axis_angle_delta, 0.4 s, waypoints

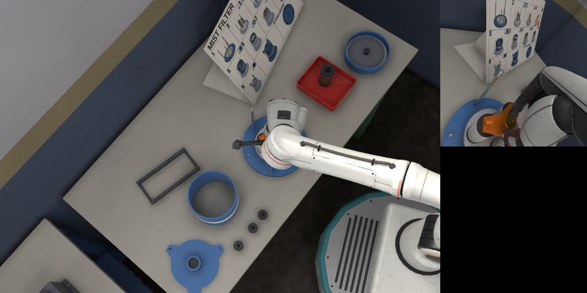R 573 -173 990, 0 0 -100, 18 -98 0, 8, tips 20 45 177, 23 86 178, 9 63 99, -14 58 88, -31 58 79. Camera 474 298 2308, 18 -27 -95, -95 -29 -9

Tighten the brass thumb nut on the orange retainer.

position: 0.1 0.0 0.0; gripper: 1.5; thumb: -0.1 -0.4 0.0; index: 0.2 0.5 0.0; middle: 0.0 0.0 0.0; ring: 0.0 0.0 0.0; little: 0.1 0.0 0.0
